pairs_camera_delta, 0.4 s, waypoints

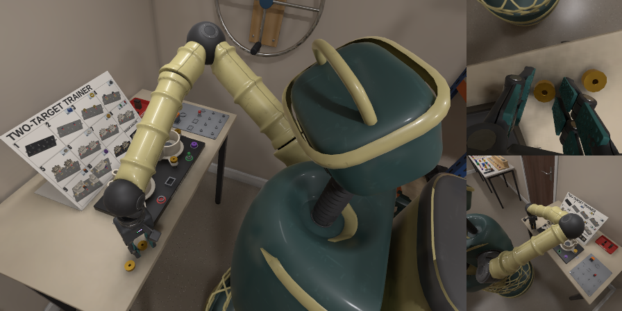R -267 257 720, -9 70 70, -74 42 -52, 36. Base. Camera 737, 9 -70 -70

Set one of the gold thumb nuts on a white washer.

position x=+0 y=+0 z=+0 grip=-36 | base forward=+0 left=+0 turn_left=+0.0
